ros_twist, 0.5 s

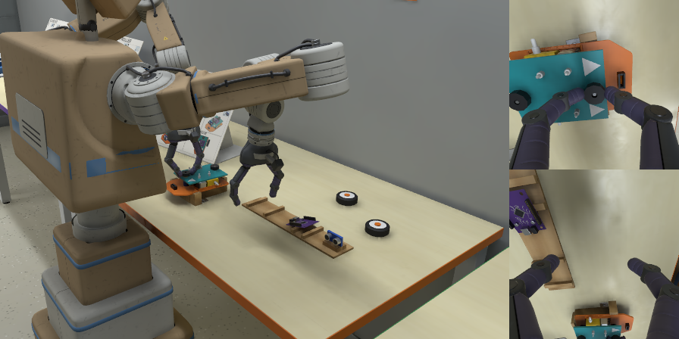R 298 -237 105, 2 14 -99, -98 17 0, 80, tips 0 -49 146, 0 48 147. L 278 47 79, 0 0 -100, -99 14 0, 21, tips 0 19 146, 0 -18 146. Base. Camera -373 -1062 613, 58 72 -38, 78 -63 1

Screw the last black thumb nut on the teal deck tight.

right_twist: {linear: {x: 0.000, y: 0.000, z: 0.000}, angular: {x: 0.00, y: 0.00, z: 0.00}}
right_gripper: {position: 0.080}
right_thumb: {thumb_x: 0.000, thumb_y: 0.000, thumb_z: 0.000}
right_index: {index_x: 0.000, index_y: 0.000, index_z: 0.000}
left_twist: {linear: {x: -0.001, y: 0.001, z: 0.005}, angular: {x: 0.01, y: 0.00, z: 1.33}}
left_gripper: {position: 0.030}
left_thumb: {thumb_x: 0.000, thumb_y: 0.012, thumb_z: 0.001}
left_index: {index_x: 0.000, index_y: -0.012, index_z: 0.001}
cmd_vel: {linear: {x: 0.000, y: 0.000}, angular: {z: 0.000}}
